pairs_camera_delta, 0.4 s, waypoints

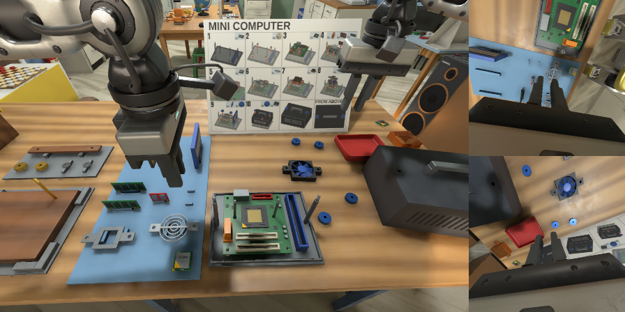R 255 -112 431, 0 71 70, -98 -12 12, 17. L -91 28 311, 2 71 70, 3 70 -71, 16. Base. Head -6 45. Camera 370, 0 -71 -70

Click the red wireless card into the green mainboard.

R: position x=+0 y=+0 z=+0 | L: position x=-67 y=+27 z=+74 rotation rx=+0.1 ry=-0.7 rz=+0.8
